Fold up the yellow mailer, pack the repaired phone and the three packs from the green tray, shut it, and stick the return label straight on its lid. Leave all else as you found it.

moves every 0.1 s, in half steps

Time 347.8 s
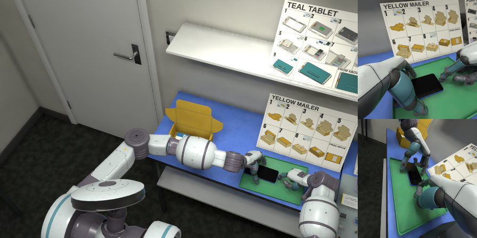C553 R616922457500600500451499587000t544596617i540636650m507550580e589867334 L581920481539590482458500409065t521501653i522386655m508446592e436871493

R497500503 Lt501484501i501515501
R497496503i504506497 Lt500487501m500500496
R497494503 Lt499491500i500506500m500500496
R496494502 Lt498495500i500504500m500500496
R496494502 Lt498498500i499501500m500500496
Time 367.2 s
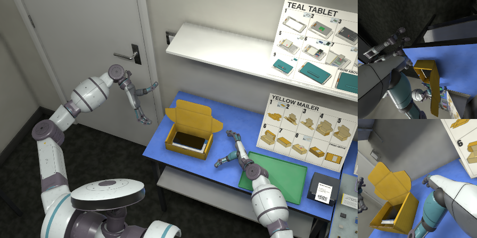C553 R533913511412534533535500593119t522455630i530660630m506661631e586891355 L454875557596509475522423559119t521544631i530341631m505342632e330863505

hold
R485504505t500502501i500498502m500498502
R468508509t500505504i500495505m500495505e502500513
R457510513t500506504i500495505
R460506512t500505505i500495505m500495505
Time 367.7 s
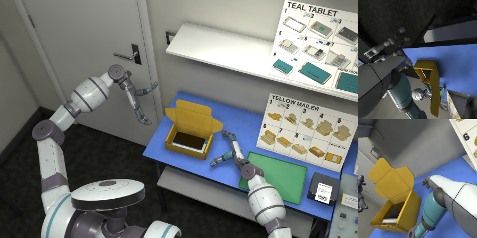C553 R527915513412534533535500593119t522460633i530655635m506656636e587891358 L454875557596509475522423559119t522544630i530340631m505340632e331863505

R458504511t500504505i500495505m500495505
R459506507t500503505i500495504m500495504
R465506506t500502503i500498501m500499500
R473504506t500504502i500496502m500498500e501492514
R478502507t500501501i500500501m500499501
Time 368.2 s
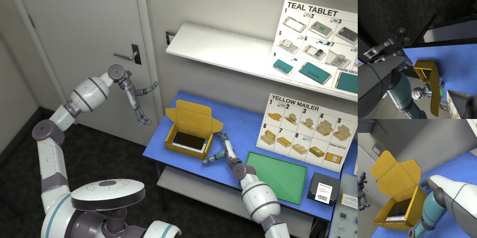C553 R518916515412534533535500594119t522465639i530650639m506651639e587891362 L454875557596509475522423559119t522544630i530340631m505340632e331863505

R481502507t500501499i500498501m500499501
R488502505t500504502i500496502m500498502
Rt500499500i500500499m500500501
R500500500t499498500i500502499
Rm500501500
